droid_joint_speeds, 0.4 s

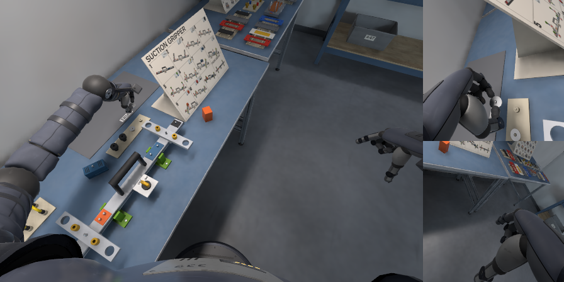R joints -19 58 24 121 68 -70 -5, 419 -401 212, 0 0 -100, 94 34 0, 72, tips 15 -12 123, 15 105 124, 6 44 74, -10 40 67, -22 39 60. L joints 32 42 -30 80 32 -58 28, 634 376 102, 4 0 -100, -99 -15 -4, 9, tips 18 -28 106, 18 -61 108, 6 -44 67, -10 -41 60, -21 -40 54. Torso joints 811. Base. Head 6 57. Camera 120 7 690, 54 6 -84, 10 -99 0

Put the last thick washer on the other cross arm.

[0.00, 0.00, -0.01, 0.00, -0.01, 0.00, 0.01, 0.25, 0.000, 0.000, 0.000, 0.000, 0.000, 0.000, 0.000, 0.000, 0.000, 0.000, 0.000, 0.000, 0.000, 0.000, 0.000, -0.01, 0.01, 0.01, 0.02, 0.00, 0.00, 0.00, 0.94, 0.000, 0.000, 0.000, 0.000, 0.000, 0.000, 0.000, 0.000, 0.000, 0.000, 0.000, 0.000, 0.000, 0.000, 0.000, 0.000, -0.002, 0.000, 0.292, 0.00, 0.00]
